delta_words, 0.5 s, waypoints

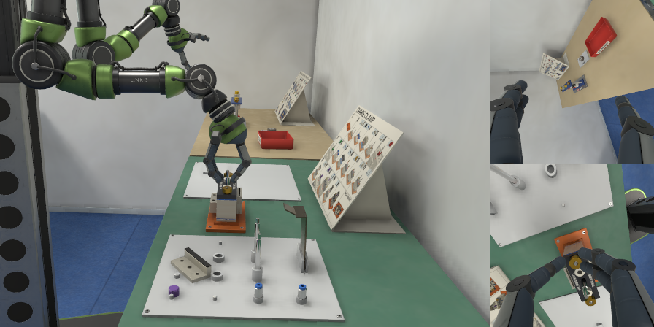R -33 339 1039, 0 100 1, -97 -1 23, 19, tips 0 -18 144, 12 17 146, -12 19 146. L -183 93 1804, 55 50 67, -32 87 -38, 126, tips 0 75 145, 12 -74 147, -12 -74 147. Base. Camera 1282, 1 28 96, 100 -4 0

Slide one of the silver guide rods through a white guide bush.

R right 69 down 10 near 173 cw 20 open 4t500497502i500502500m500501501 L right 1 near 1 tipaway 0 B500500500
